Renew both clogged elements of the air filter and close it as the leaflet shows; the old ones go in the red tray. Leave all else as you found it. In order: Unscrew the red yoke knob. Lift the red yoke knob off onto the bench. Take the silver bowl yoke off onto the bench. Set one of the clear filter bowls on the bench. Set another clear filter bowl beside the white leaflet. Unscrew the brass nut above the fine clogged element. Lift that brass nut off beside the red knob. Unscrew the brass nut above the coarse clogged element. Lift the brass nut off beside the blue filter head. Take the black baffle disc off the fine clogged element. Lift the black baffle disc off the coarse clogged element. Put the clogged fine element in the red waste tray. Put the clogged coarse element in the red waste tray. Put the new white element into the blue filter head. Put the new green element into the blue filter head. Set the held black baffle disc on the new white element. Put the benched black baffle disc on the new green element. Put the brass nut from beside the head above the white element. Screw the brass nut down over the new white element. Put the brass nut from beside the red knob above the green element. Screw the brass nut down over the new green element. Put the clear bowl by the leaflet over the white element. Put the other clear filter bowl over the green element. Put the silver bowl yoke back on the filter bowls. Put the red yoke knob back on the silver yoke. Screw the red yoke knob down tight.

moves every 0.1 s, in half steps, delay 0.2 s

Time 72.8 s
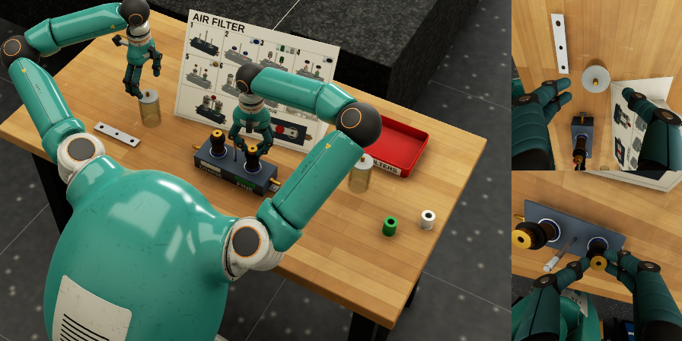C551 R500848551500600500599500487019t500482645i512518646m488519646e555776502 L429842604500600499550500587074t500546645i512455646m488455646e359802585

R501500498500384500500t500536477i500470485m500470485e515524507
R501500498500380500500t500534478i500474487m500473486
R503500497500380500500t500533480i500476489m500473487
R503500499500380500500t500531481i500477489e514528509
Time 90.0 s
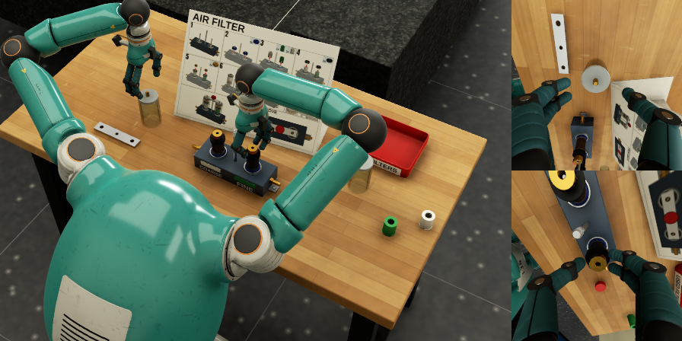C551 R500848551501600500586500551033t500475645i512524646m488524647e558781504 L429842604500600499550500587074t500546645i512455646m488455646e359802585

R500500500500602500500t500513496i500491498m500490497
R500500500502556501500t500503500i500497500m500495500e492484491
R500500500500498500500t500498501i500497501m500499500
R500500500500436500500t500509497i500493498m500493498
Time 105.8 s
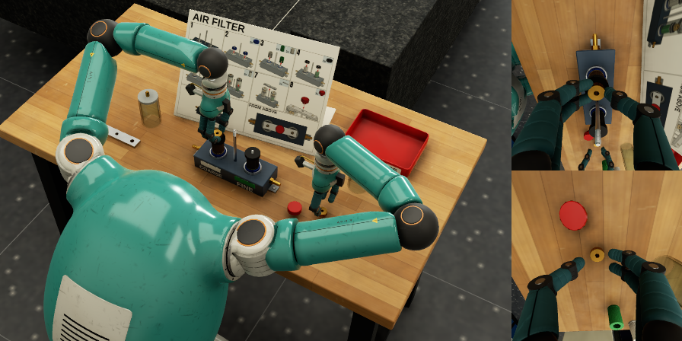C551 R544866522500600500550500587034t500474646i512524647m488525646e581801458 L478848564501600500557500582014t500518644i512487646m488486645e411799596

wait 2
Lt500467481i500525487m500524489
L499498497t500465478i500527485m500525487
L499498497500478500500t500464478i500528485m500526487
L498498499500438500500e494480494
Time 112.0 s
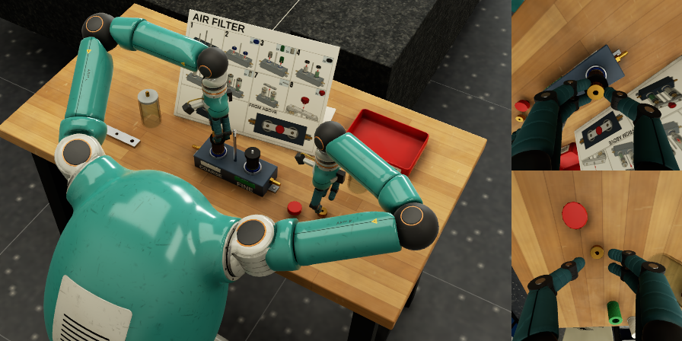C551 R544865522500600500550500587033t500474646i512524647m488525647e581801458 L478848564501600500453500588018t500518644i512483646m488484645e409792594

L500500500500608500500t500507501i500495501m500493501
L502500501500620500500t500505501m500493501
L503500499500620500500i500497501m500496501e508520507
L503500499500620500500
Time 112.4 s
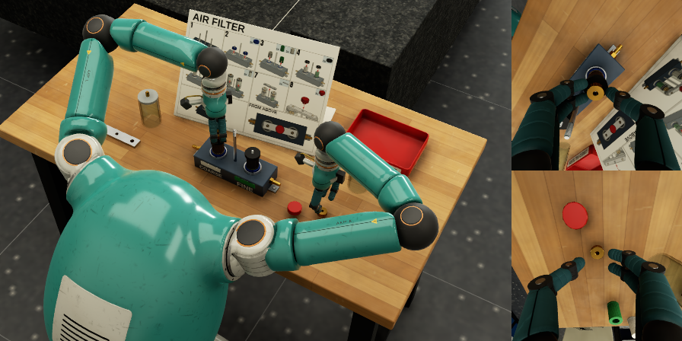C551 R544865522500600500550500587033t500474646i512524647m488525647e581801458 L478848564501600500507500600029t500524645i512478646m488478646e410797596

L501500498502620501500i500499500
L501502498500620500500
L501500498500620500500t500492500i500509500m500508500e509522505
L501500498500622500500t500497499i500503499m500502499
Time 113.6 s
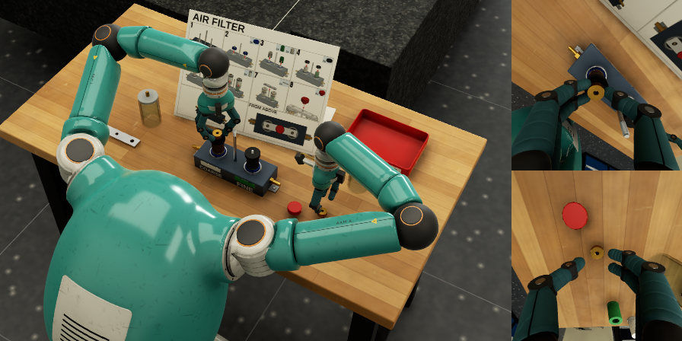C551 R544865523500600500550500587033t500474646i512524647m488525647e581801458 L478848564500600499591500541015t500517644i512485645m488485645e412801597

L496498499500380500500t500467480i500527486m500526487e488468490
L496498499500380500500
L496498499500378500500t500482492i500514495m500513495
L497498497500380500500t500500499i500500501m500501500
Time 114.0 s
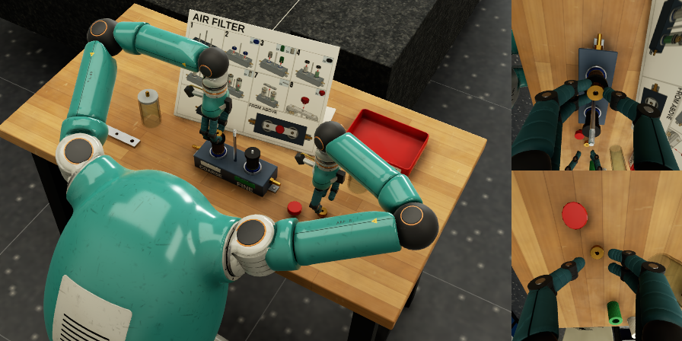C551 R544865523500600500550500587033t500474646i512524647m488525647e581801458 L478848564501600499526500597013t500516643i512485645m488486645e410795595

L497498497500406500500t500501500i500499500m500499500
L498500499500454500500t500502500i500497500m500498500
Lt500502500i500496500m500497500
L500500500500498500500t500502500i500496500m500497500
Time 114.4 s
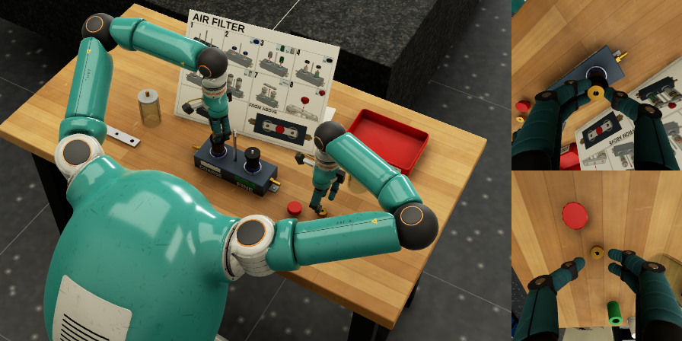C551 R544865522500600500550500587033t500474646i512524647m488525647e581801458 L478848564501600500453500588018t500519644i512484646m488484646e409792594

Lt500502500
Lt500501500i500497500m500497500
L500500500500528500500t500502500i500497500m500497500
L502500501500574500500t500503501i500497501m500496501
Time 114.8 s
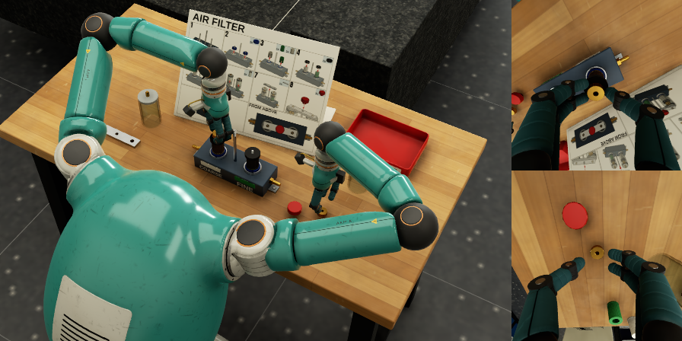C551 R544865522500600500550500587033t500474646i512524647m488525647e581801458 L478848564501600500451500587024t500521644i512480646m488481646e409792594

L502500501500608500500t500504502i500497501e506518506
L502500501500620500500
L503500499500622500500
R500500500 L501500498500620500500m500499500
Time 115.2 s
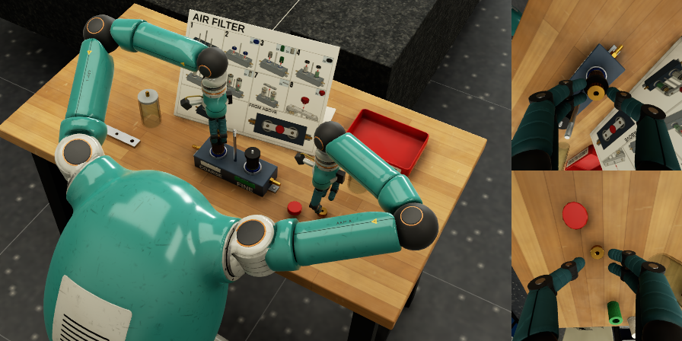C551 R544865522500600500550500587033t500474646i512524647m488525647e581801458 L478848564501600499507501600031t500524645i512477647m488477646e410796595

L501500498500620500500e508522507
L503500499500620500500
L501500498500620500500t500491500i500509500m500508500
L501500498500622500500t500495498i500503499m500503499
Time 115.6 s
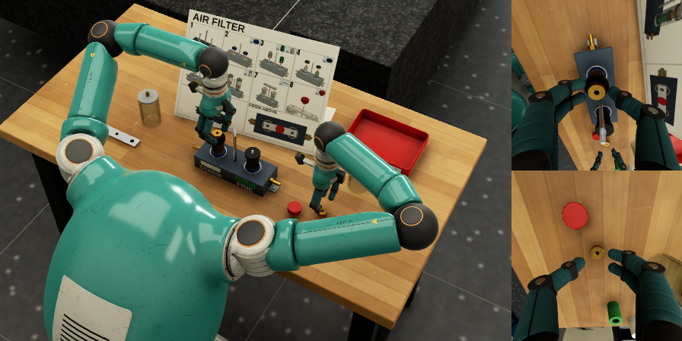C551 R544865522500600500550500587033t500474646i512524647m488525647e581801458 L478848564500600499582501557032t500525646i512476647m488476646e412801597

L500500500501594498500t500483494i500513496m500513497e506512502
L500500500501546498500t500495500i500505500m500504500
L498500499500486500500t500503501i500500501
L497500501500426500500t500493498i500505499m500504499
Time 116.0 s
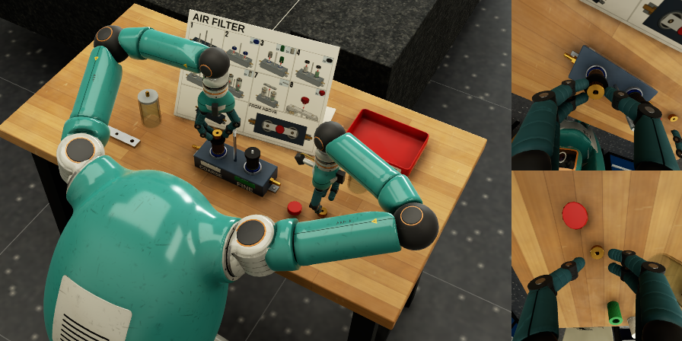C551 R544865523500600500550500587033t500474646i512524647m488525647e581801458 L478848564500600499599500486017t500517644i512483645m488483645e413804598

L499502504500392500500t500477488i500517492m500516493
L499500504500380500500t500465478i500527486m500526487
L499500504500378500500t500465477m500525487e490472493
L497500503500378500500t500465478i500527487m500525488
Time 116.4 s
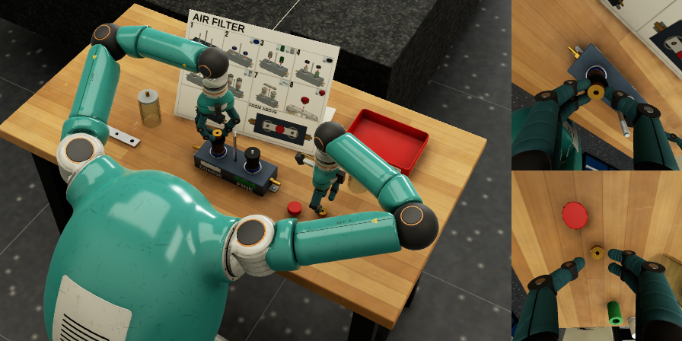C551 R544865522500600500550500587033t500474646i512524647m488525647e581801458 L478848564500600499591500540014t500517644i512485645m488486645e412801597

L495498503500380500500t500466479i500528486
L496498501500380500500
L494498500500378500500t500482492i500515495m500513495e491470489
L494498498500378500500t500500499i500501500m500501500
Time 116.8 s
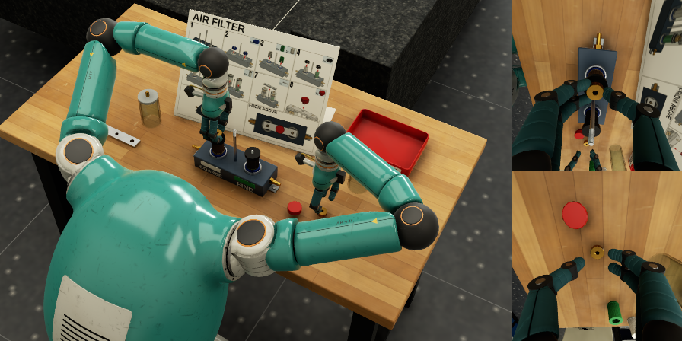C551 R544865522500600500550500587033t500474646i512524647m488525647e581801458 L478848564501600500526500597013t500515643i512485645m488487645e410796596

L494500498500406500500t500501500i500499500m500499500
L496500499500454500500t500502500i500497500m500498500
L498500499499514502500t500502500i500496500m500497500
L500500500499574502500t500504500i500494500m500494500
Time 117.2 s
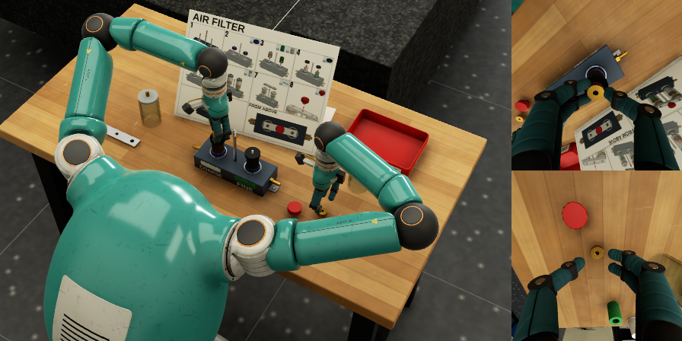C551 R544865522500600500550500587033t500474646i512524647m488525647e581801458 L478848564501600500453500588018t500518644i512483646m488484646e409792594

L500500500500610500500t500507501i500495500m500493500
L502500501501620498500t500505501e506520506
L503500499500620500500i500498501m500496501
L503500499500620500500
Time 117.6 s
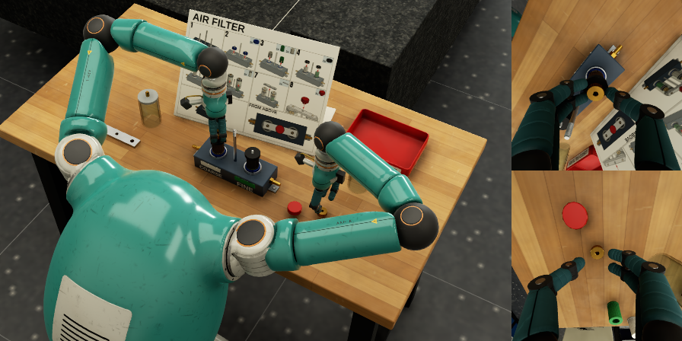C551 R544865522500600500550500587033t500474646i512524647m488525647e581801458 L478848564501600500507500600029t500523644i512478646m488478646e410796596

L503502499500620500500
L503500499500622500500i500499500
L501500498500620500500t500493501i500508500m500508500e510516503
L501500498500620500500t500497499i500503499m500503499
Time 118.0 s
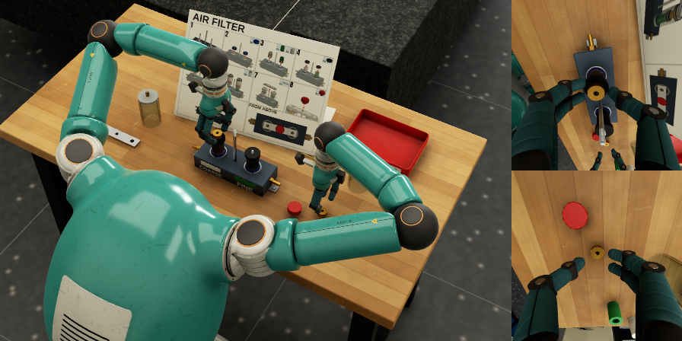C551 R544865522500600500550500587033t500474646i512524647m488525647e581801458 L478848564500600499582500557032t500525645i512476647m488475647e412802597

L501500498500594500500t500485495i500513496m500513496
L500502500500546500500t500495500i500505500m500505500
L500500500500484500500t500501501i500503501m500502501
L498498499500426500500t500495499i500504499m500502500
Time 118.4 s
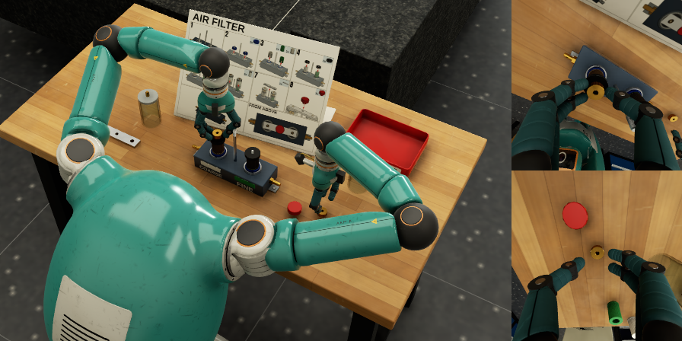C551 R544865522500600500550500587033t500474646i512524647m488525647e581801458 L478848564500600499599500486017t500517643i512483645m488483645e413805598

L499500502500392500500t500479490i500515493m500515494
L499500502500382500500t500468481i500524488m500524489
L497500501500380500500t500466478i500526486m500525487e487474494
L497498501500380500500t500467479i500526487m500524488
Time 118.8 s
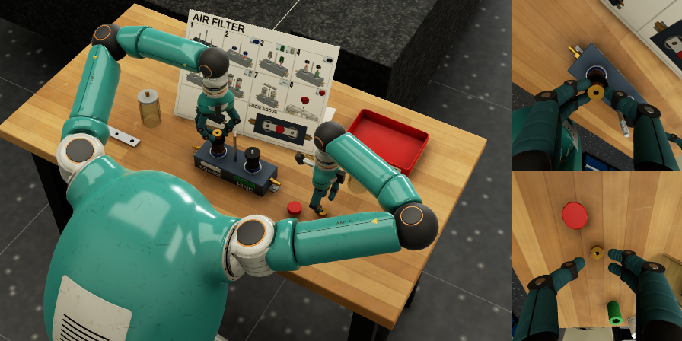C551 R544865522500600500550500587033t500474646i512524647m488525647e581801458 L478848564500600499591500541015t500517644i512484645m488485645e412802597

L496498501500378500500t500466479i500528487m500525488
L496498501500378500500i500528486e491468489
L494498498500380500500t500482491i500515494m500513495
L495498496500380500500t500501500i500501500m500499500
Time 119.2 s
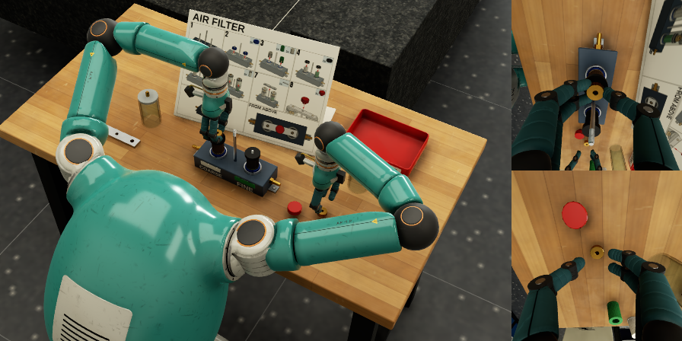C551 R544865523500600500550500587033t500474646i512524647m488525647e581801458 L478848564501600499525500597013t500515643i512485645m488487645e410796595

L497498497500406500500t500502500i500499500m500498500
L496498499499454502500t500502500i500497500m500497500
L498498499500516500500t500502500i500496500m500497500
L500500500500574500500t500502500i500496500m500497500
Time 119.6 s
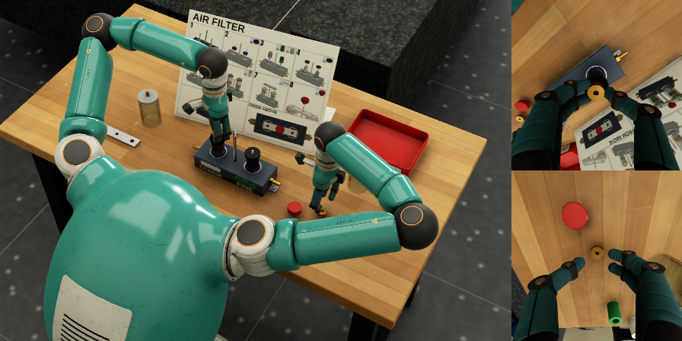C551 R544865523500600500550500587033t500474646i512524647m488525647e581801458 L478848564501600500453500588018t500519644i512483646m488484645e409792594

L500502500500608500500
L503502499500620500500i500497500m500497500e508520507
L503500499500620500500t500503501i500497501m500496501
L503500499500620500500t500503501i500497501m500496501
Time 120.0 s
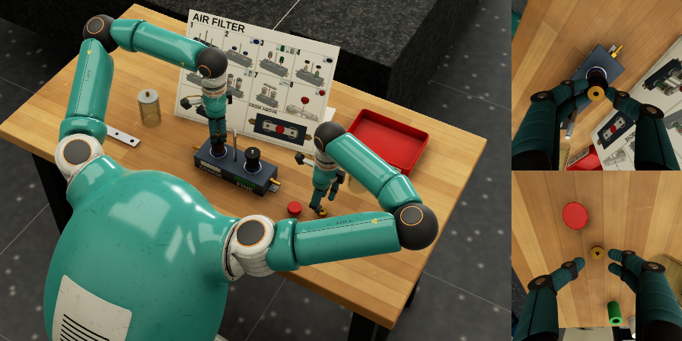C551 R544865523500600500550500587033t500474646i512524647m488525647e581801458 L478848564501600499518500598024t500521644i512479646m488481645e410796595

L502502501500620500500t500504501m500496501
L502500501500620500500
L501500498500622500500t500493500i500508500m500508500
L501500498500620500500t500496499i500503499m500503499e510516503
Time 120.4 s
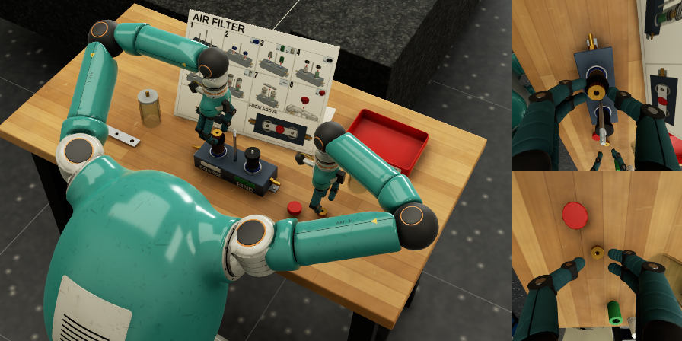C551 R544865522500600500550500587033t500474646i512524647m488525647e581801458 L478848564500600499582500557030t500524645i512477646m488477646e412802597

L500500500500594500500t500484494i500513496m500512496
L500498500501546498500t500496500i500505500m500504500
L500500500500486500500t500504501i500499501m500502501
L500500500500426500500t500491497i500507498m500506498
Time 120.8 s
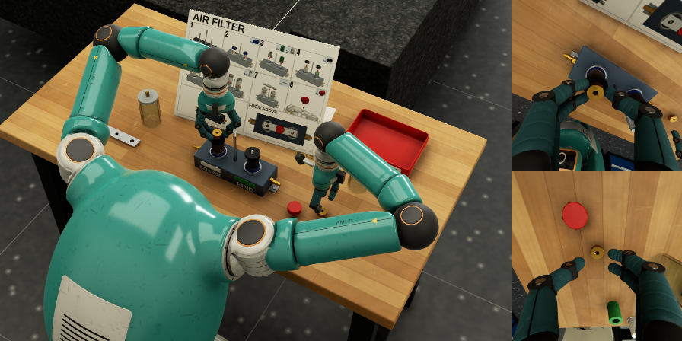C551 R544865522500600500550500587033t500474646i512524647m488525647e581801458 L478848564500600499599500486017t500517643i512483645m488483645e413805598

L500500500500392500500t500475487i500519491m500518492
L499500502500380500500t500465479i500528486m500526487
L497500501500380500500
L496498499500380500500t500467480i500527487m500526488e490470491
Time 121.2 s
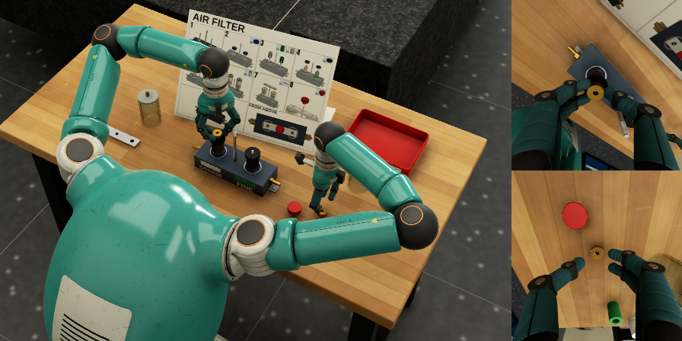C551 R544865523500600500550500587033t500474646i512524647m488525647e581801458 L478848564500600499591500541014t500516644i512485645m488485645e412802597

L498498499500378500500m500526487
L499498497500380500500
L499498497500380500500t500482492i500514495m500514495
L499498497500380500500t500500499i500501500m500501500e493472489
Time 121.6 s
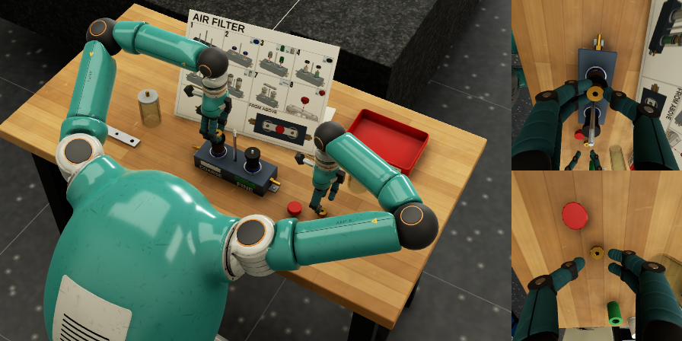C551 R544865523500600500550500587033t500474646i512524647m488525647e581801458 L478848564501600500525500597013t500516643i512486645m488485645e410796595

L499500497500406500500t500501500i500499500m500499500
L499500497500452500500t500502500i500497500m500497500
L500500500t500502500i500496500m500496500
Lt500502500
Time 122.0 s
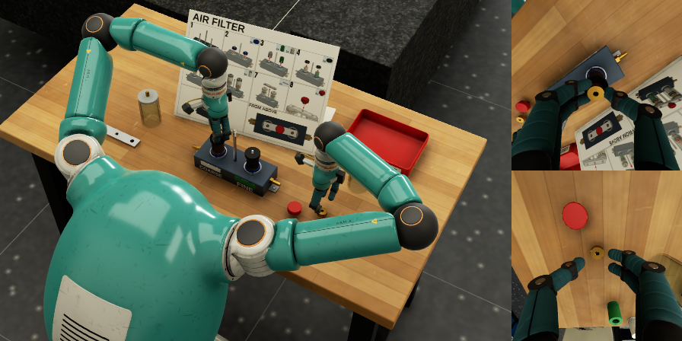C551 R544865522500600500550500587033t500474646i512524647m488525647e581801458 L478848564501600500452500588018t500519644i512484646m488483645e409792594

hold
Lt500501500i500497500m500498500
L500500500500526500500t500503501i500496501m500497501
L500500500500574500500t500503501i500496501m500496501
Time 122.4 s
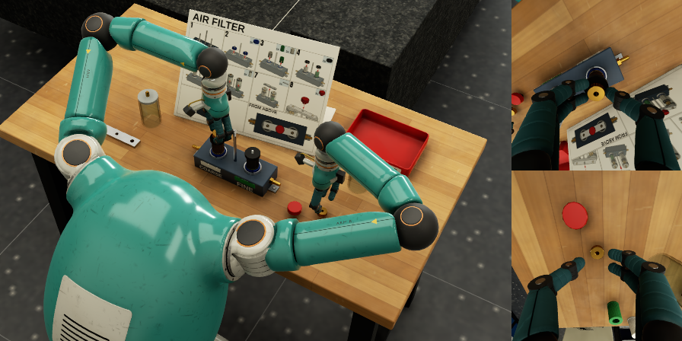C551 R544865522500600500550500587033t500474646i512524647m488525647e581801458 L478848564501600500451500587023t500521644i512481646m488480645e409792594

L502500501500608500500t500503501i500496501
L502500501500620500500t500503501e506520508
L502500501500622500500m500498500
L503500499500620500500
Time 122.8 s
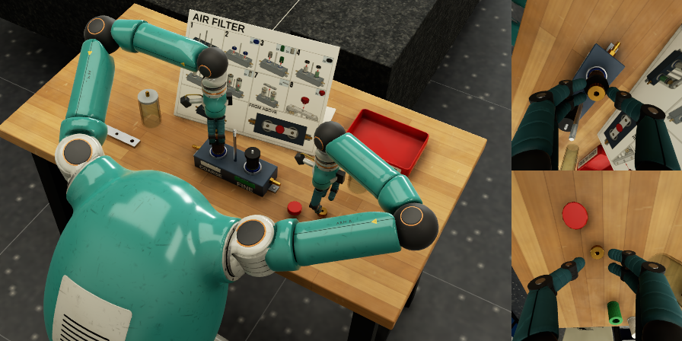C551 R544865522500600500550500587033t500474646i512524647m488525647e581801458 L478848564500600499518501598030t500524645i512476647m488477646e410796596

L501502498500620500500
L501500498500620500500
L501500498500620500500t500492500i500509500m500508500e506522506
L500500500500622500500t500496499i500503499m500502500
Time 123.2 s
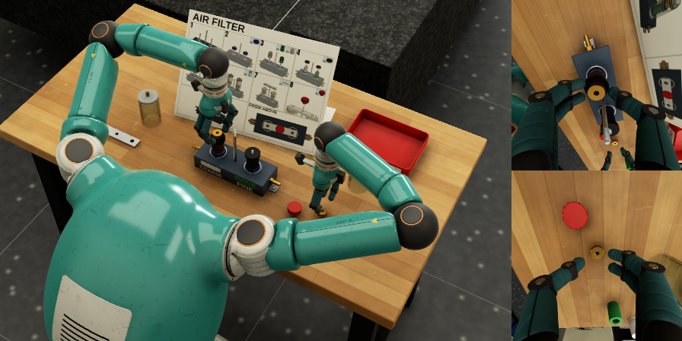C551 R544865522500600500550500587033t500474646i512524647m488525647e581801458 L478848564500600499588501548033t500525645i512476647m488475646e412802597

L500500500500594500500t500483494i500513496m500512497
L500500500500546500500t500495500i500505500m500505500
L500500500500486500500t500502501i500503501m500503501
L498500499500426500500t500496499i500503500m500502500e490482497
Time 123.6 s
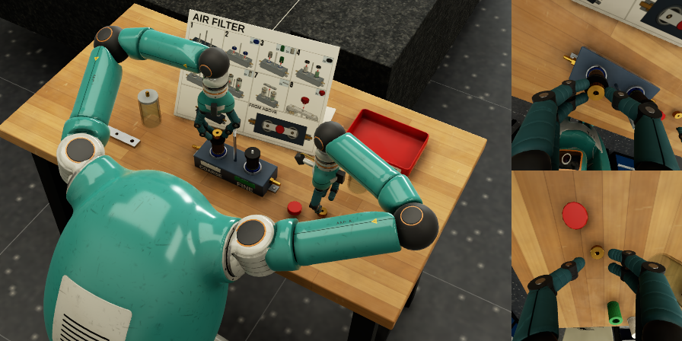C551 R544865522500600500550500587033t500474646i512524647m488525647e581801458 L478848564499600499599500485017t500518644i512483645m488483645e414805598

L498500499500392500500t500479490i500514494m500514494
L499500502500380500500t500466480i500524487m500525487
L499500502500378500500t500465478i500526486m500525487
L497498501500378500500t500465478i500528486m500525488e488470492
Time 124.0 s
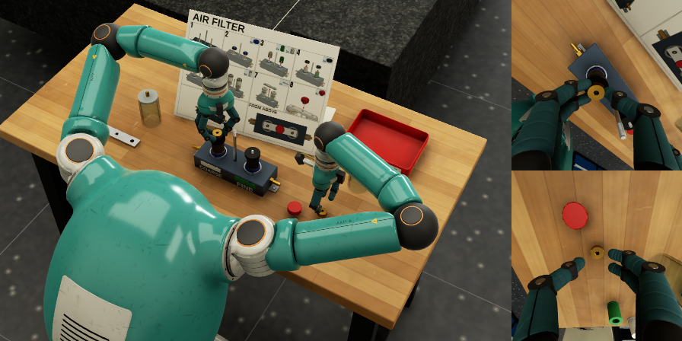C551 R544865522500600500550500587033t500474646i512524647m488525647e581801458 L478848564500600499586500551014t500516644i512485646m488486645e412802597

L496496501500380500500i500528486m500524489
L496496501500380500500m500523489
L496496501500380500500t500481491i500515494m500512495
L496496499500380500500t500501500i500501500m500500499
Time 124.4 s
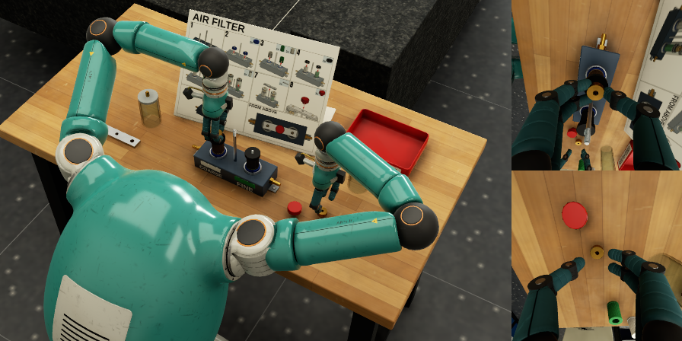C551 R544865523500600500550500587033t500474646i512524647m488525647e581801458 L478848564501600499515500599013t500516644i512485645m488487645e410796596

L496496499500406500500t500502500i500499500m500499500e495476490
L497496497500454500500t500502500i500498500m500498500
L498498499500514500500t500502500i500496500m500497500
L500500500500572500500t500504500i500494500m500494500
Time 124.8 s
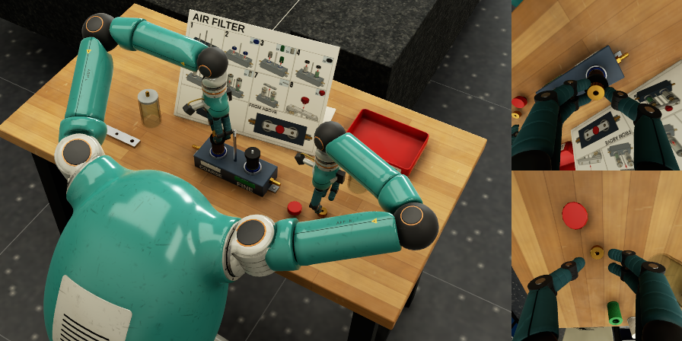C551 R544865522500600500550500587033t500474646i512524647m488525647e581801458 L478848564501600500452500588019t500519644i512483646m488484645e409792594

L502500501500608500500t500506501m500492501
L502502501500620500500t500505501i500496500e508520507
L503502499502620501500m500496501
L503500499500620500500i500498501
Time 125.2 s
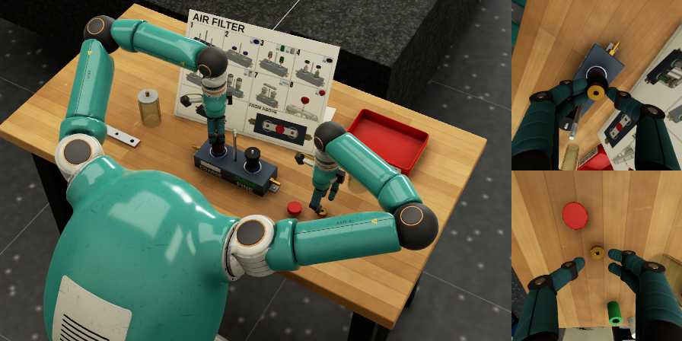C551 R544865522500600500550500587033t500474646i512524647m488525647e581801458 L478848564501600499518501598030t500524645i512477646m488477646e410796596

L501502498500622500500
L500500500500622500500
L500500500500620500500t500492500i500508500m500508500
L501500498500620500500t500497499i500504499m500502500e507518504
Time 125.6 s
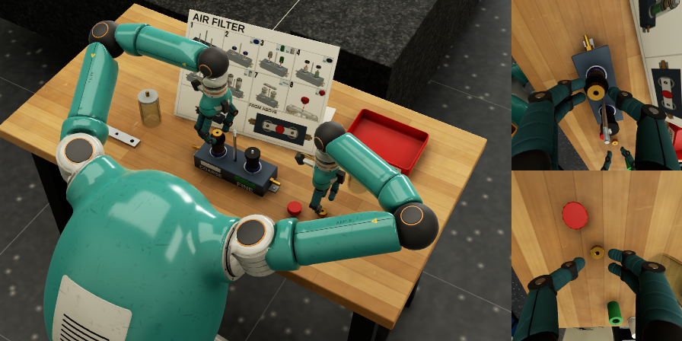C551 R544865522500600500550500587033t500474646i512524647m488525647e581801458 L478848564500600499588500547033t500525645i512475647m488476646e412802597

L501500498500594500500t500484495i500513496m500512497
L501500498500546500500t500496500i500505500m500504500
L500500500500484500500t500501502
L500500500500426500500t500495499i500504499m500504499
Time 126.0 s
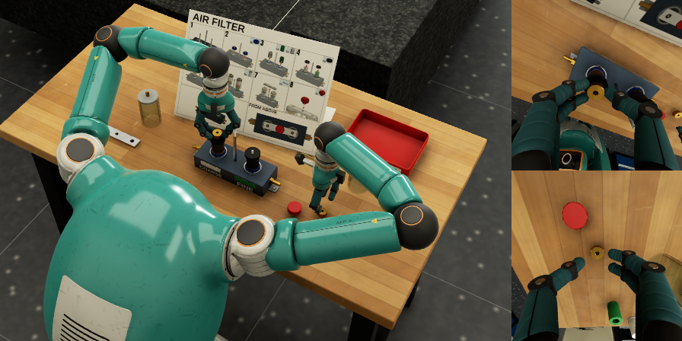C551 R544865522500600500550500587033t500474646i512524647m488525647e581801458 L478848564500600499599500485017t500517644i512483645m488483645e414805598

L500500500500392500500t500479490i500516493m500516494
L499500502500382500500t500467480i500525487m500524488
L499498502500380500500t500466478i500527486m500525487e490472493
L497498501500378500500
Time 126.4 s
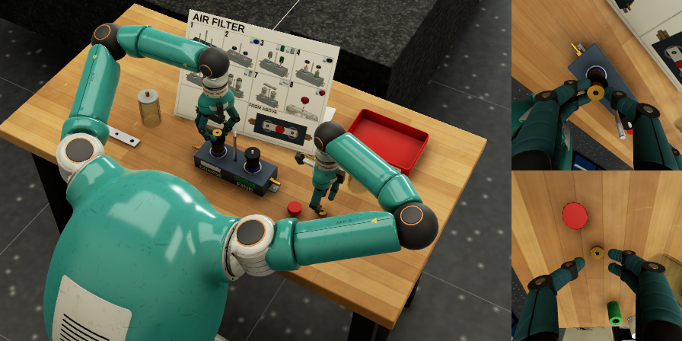C551 R544865523500600500550500587033t500474646i512524647m488525647e581801458 L478848564500600499586500550014t500516644i512485646m488486645e412802597

L496498499500378500500m500524488
L496498499500378500500
L496498499500380500500t500482491i500514494m500512495e491470489
L496498499500380500500t500500501i500501500m500501500
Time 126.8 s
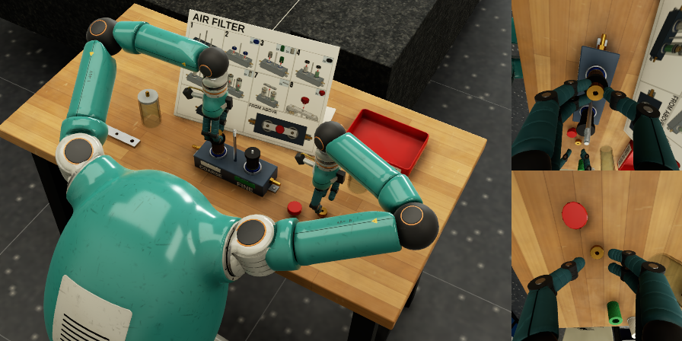C551 R544865523500600500550500587033t500474646i512524647m488525647e581801458 L478848564501600499514500599013t500516644i512485645m488486645e410796596

L497498497500406500500t500501500i500499500m500499500
L496498499500454500500t500502500i500497500m500498500
L498500499500516500500t500502499i500496500m500497500
L500500500500574500500t500504500i500494500m500495500
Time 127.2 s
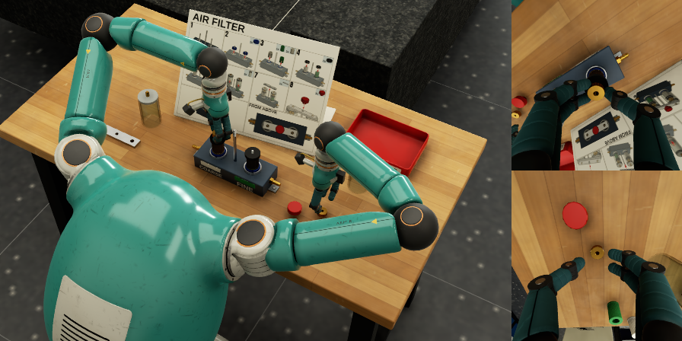C551 R544865522500600500550500587033t500474646i512524647m488525647e581801458 L478848564501600500452500588019t500519645i512483646m488483646e409792594

L502500501500608500500t500506501i500494501m500493501
L502500501500620500500e508520507
L503500499502620501500
L503500499502620501500
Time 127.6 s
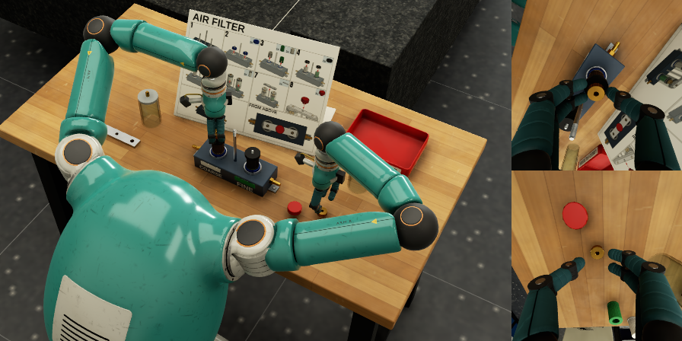C551 R544865522500600500550500587033t500474646i512524647m488525647e581801458 L478848564501600499518501598030t500524645i512477646m488477646e410796596

L501502498500620500500i500499500
L500500500500620500500
L501500498500622500500t500492500i500508500m500508500e509520505
L503500499500622500500t500497499i500503499m500503499
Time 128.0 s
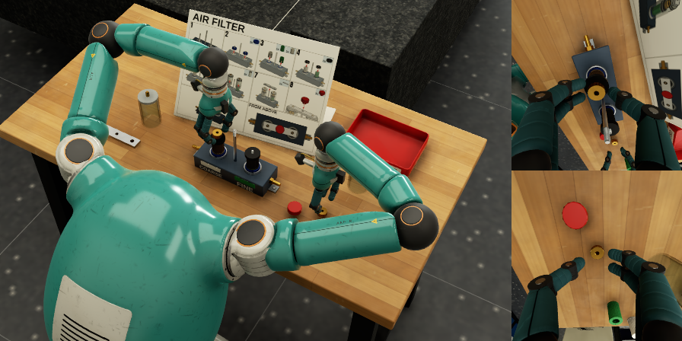C551 R544865522500600500550500587033t500474646i512524647m488525647e581801458 L478848564500600499588500548032t500525645i512476647m488476646e412802597

L503500499500594500500t500484494i500513496m500512496
L500502500500544500500t500496500i500505500m500504500
L500500500500484500500t500502501i500502501
L497500501500426500500t500494499i500505499m500503500
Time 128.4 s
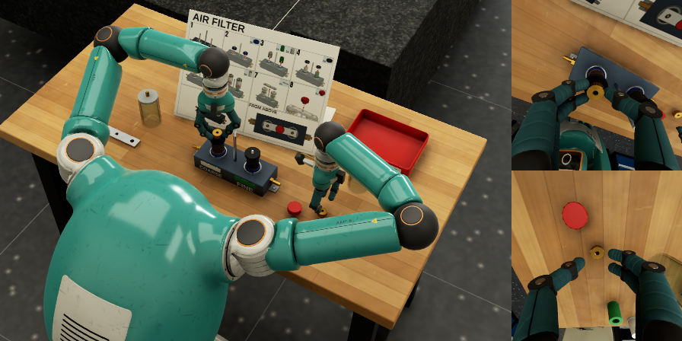C551 R544865522500600500550500587033t500474646i512524647m488525647e581801458 L478848564500600499599500485017t500517643i512483645m488483645e414805598

L499500502500392500500t500478490i500516493m500515494
L499500502500382500500t500466479i500525487m500525487e487472494
L499500502500380500500t500466478i500526487m500524487
L497498501500380500500t500466478i500528486m500526487
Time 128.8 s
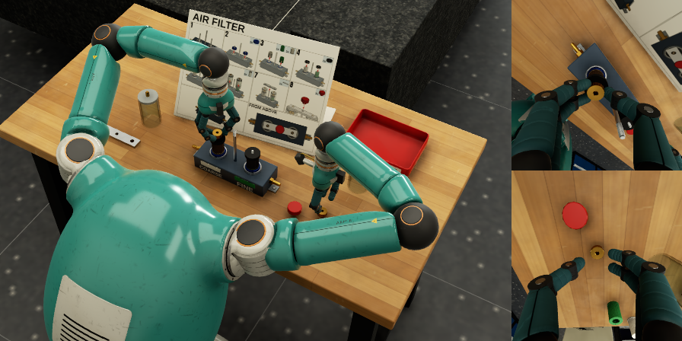C551 R544865522500600500550500587033t500474646i512524647m488525647e581801458 L478848564500600499586500551014t500516644i512484645m488486645e412801597

L496498501500378500500m500525488
L496498499500378500500e490470491
L496498499500380500500t500482491i500515494m500513495
L497498497500380500500t500499500i500501500m500500499
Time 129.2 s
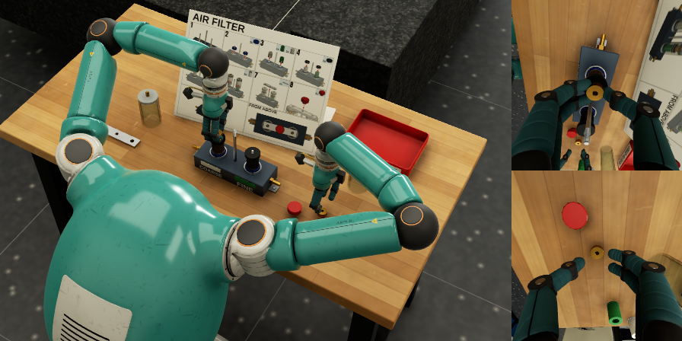C551 R544865523500600500550500587033t500474646i512524647m488525647e581801458 L478848564501600500514500599013t500515643i512484645m488486644e410796595

L497498497500406500500t500501500i500499500m500499500
L497498497500452500500t500502500i500497500m500497500
Lt500502499i500496500m500497500
Lt500502499i500496500m500497500
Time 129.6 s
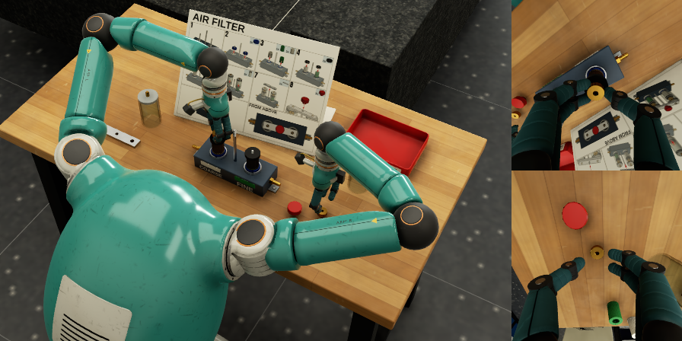C551 R544865522500600500550500587033t500474646i512524647m488525647e581801458 L478848564501600500452500587018t500519644i512483646m488484645e409792594

Lm500497500
Lt500501500
L502500501500528500500m500499500
L502500501500574500500t500501501i500499500m500498500
